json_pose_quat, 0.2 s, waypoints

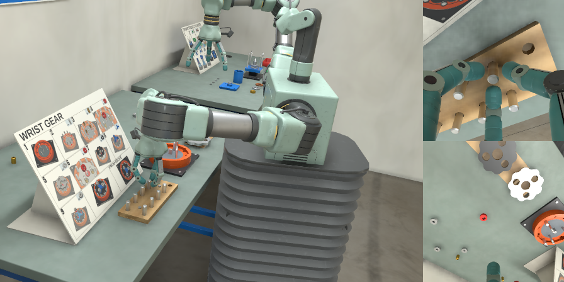R 311 -419 295, 0 0 -100, 0 100 0, 142, tips 0 -82 147, 71 41 147, -71 41 147. L 431 113 44, 0 0 -100, -26 -97 0, 22, tips 0 19 147, 16 -10 146, -16 -9 147. Base. Camera 262 1250 676, 0 -92 -39, -99 -4 11
{"right": {"position": [0.311, -0.419, 0.295], "rotation": [0.001, 0.000, -1.000, -0.001], "gripper": 0.142, "thumb": [0.000, -0.082, 0.147], "index": [0.071, 0.041, 0.147], "middle": [-0.071, 0.041, 0.147]}, "left": {"position": [0.431, 0.113, 0.044], "rotation": [0.001, 0.991, -0.132, 0.000], "gripper": 0.022, "thumb": [0.000, 0.019, 0.147], "index": [0.016, -0.010, 0.146], "middle": [-0.016, -0.009, 0.147]}, "base": [0.000, 0.000, 0.000]}

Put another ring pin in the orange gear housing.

{"left": {"gripper": 0.012, "thumb": [0.000, 0.014, 0.147], "index": [0.013, -0.008, 0.147], "middle": [-0.011, -0.006, 0.147]}}
